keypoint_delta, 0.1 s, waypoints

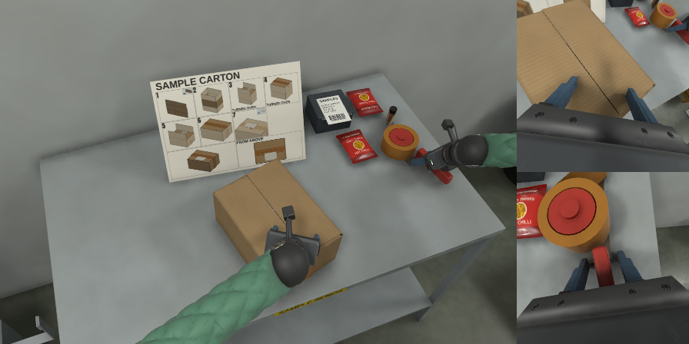R 520 1091 884, -30 80 52, 87 0 50, 52. L 102 961 540, 17 70 70, 97 0 -23, 88. Base. Camera 1110, 1 80 60, 100 -2 0

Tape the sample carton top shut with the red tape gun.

R500500500536500520464500480 L499507501500501496500502497 B501500500
